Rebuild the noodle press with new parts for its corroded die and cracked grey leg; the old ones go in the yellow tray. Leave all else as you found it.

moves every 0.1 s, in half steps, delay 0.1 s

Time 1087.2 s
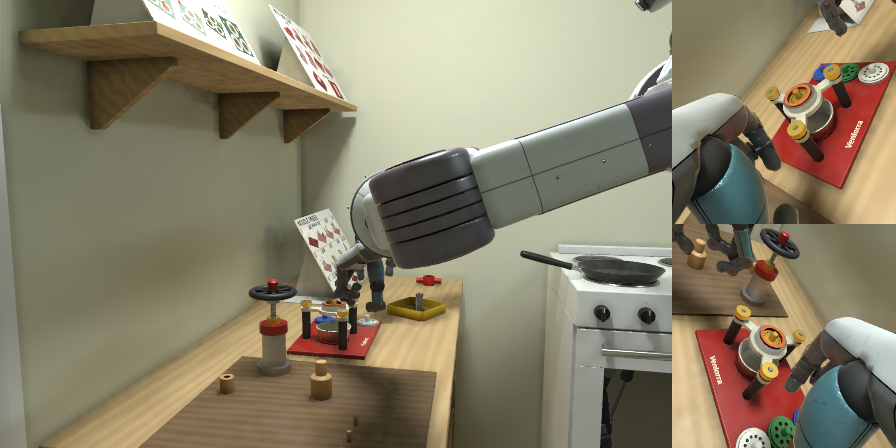C507 R525576608500600500414500449045t521513653i522603655m509554592e655501645 L512582538500600501565500424024t524472633i525411635m509445593e526516402

Lt502528519i502469518m498466552
Lt501534513i507471510m501435552
Lt498526503i507481501m502440530
Lt496513499i505493500m501459508
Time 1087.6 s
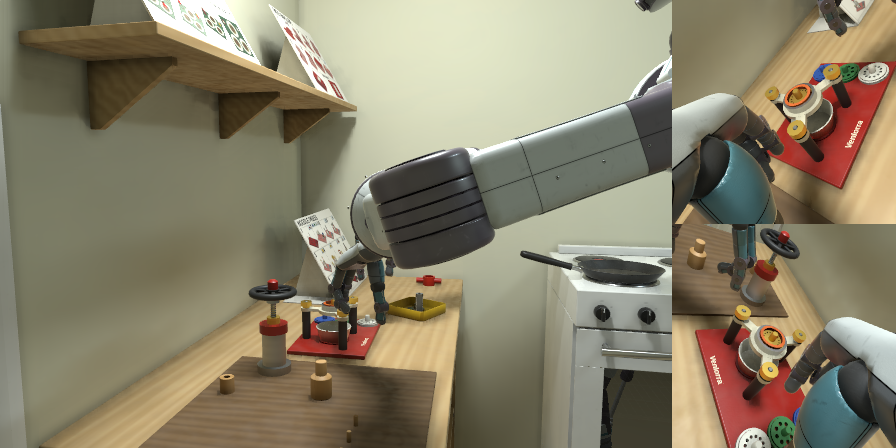C507 R525576608500600500414500449045t521513653i522603655m509554592e655501645 L512582538500600501565500424106t525508653i531375654m508388654e526516402

Lt497506498i503495499m501482500
hold
hold
hold
Lm500499500
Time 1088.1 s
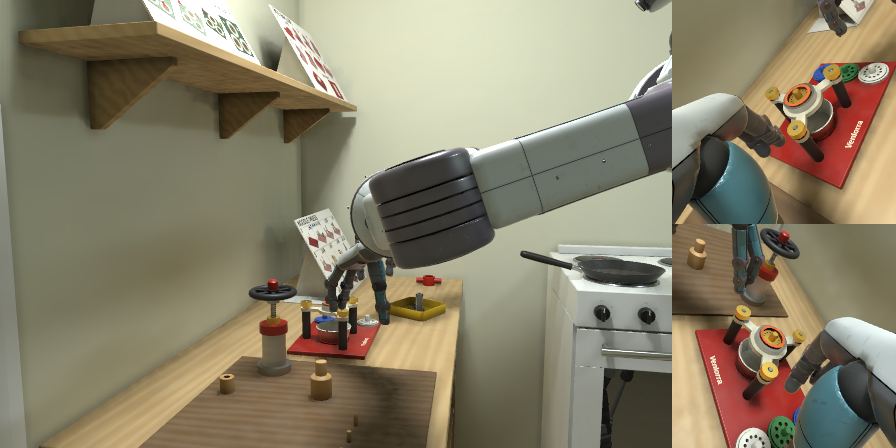C507 R525576608500600500414500449045t521513653i522603655m509554592e655501645 L512582538500600501565500424119t522514651i534370654m509370654e526516402

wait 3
L495498487500496500500t500497501i500503501m500503500
L488496472500494500500t500492502i500505501m500502500
L483492457500492500500t500491502i500507501m500505500
L480490447500492500500t500492501i500507500m500506500
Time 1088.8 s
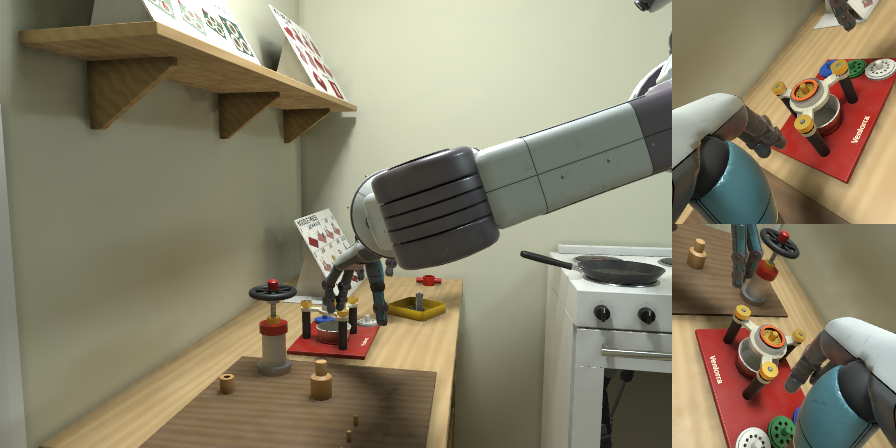C507 R525576608500600500414500449045t521513653i522603655m509554592e655501645 L510582534500600501568500426115t522509653i534375655m509372654e526516400

L475490443500490500500t500495500m500509500e511484452
L474492444500490500500t500495500i500505500m500510500e510482454
L474494446500490500500t500493500i500506500m500511500e511484456
Re498492501 L474496446499490498500t500491500i500509500m500511500
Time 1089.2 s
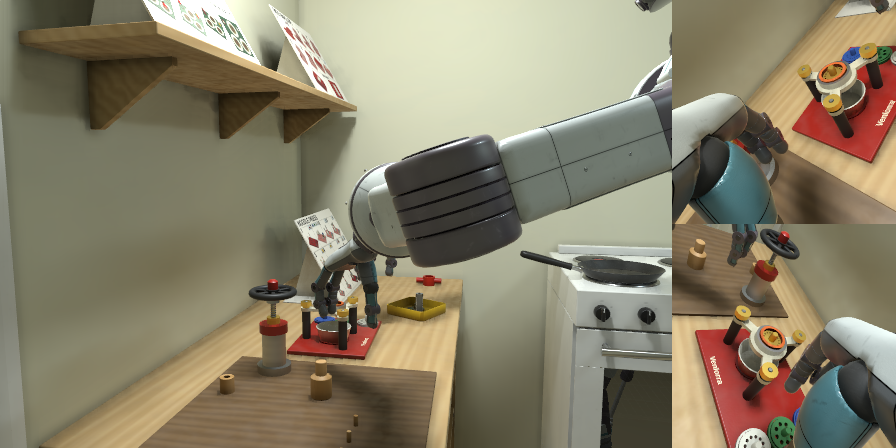C507 R525576608500600500414500449045t521513653i522603655m509554592e655501645 L505580521500600501573501432095t522500653i534383655m509385654e529512387

L471498447497490499500t500490500i500510500m500511500
L469502448498490501500t500490500i500511500m500505500
L471510447500488500500t500490500i500511500m500505500
L471510447500488500500t500491500i500505500m500506500
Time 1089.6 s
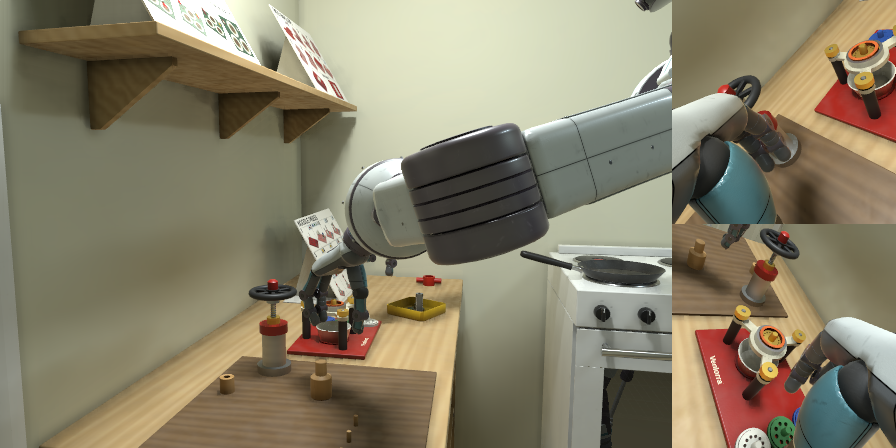C507 R525576608500600500414500449045t521513653i522603655m509554592e655500645 L499580511500600500578500437074t522489653i534395655m509394654e532511381

L470512450500490500500t500491500i500505500m500509500
L473516456500490500500t500492500i500506500m500510500
L482522469t500493500i500505500m500505500
L489526483498496501500t500498500i500505500m500505500e505502493
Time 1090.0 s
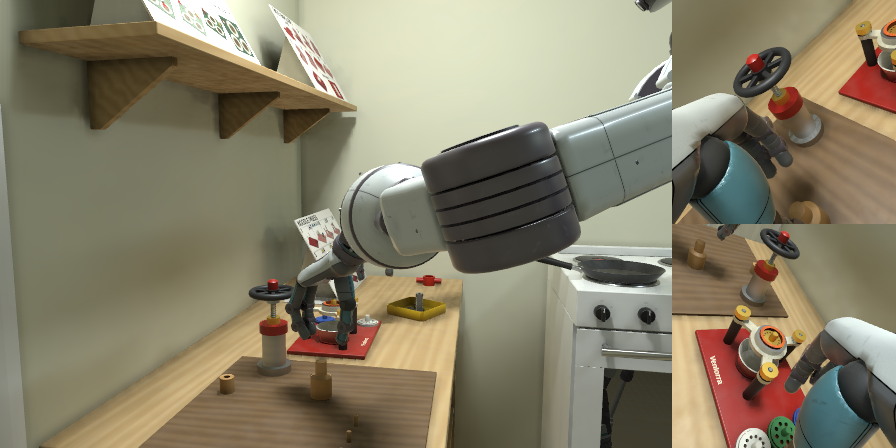C507 R525576608500600500414500449045t521513653i522603655m509554592e655500645 L493583500500600501582500443052t522477653i534404655m509405654e536511372

L497526495t500497500i500505500m500505500e500504500
L500520500t500497500i500505500
L500514500500500500500t500499500i500501500m500501500
Lt500495499i500503499m500502499
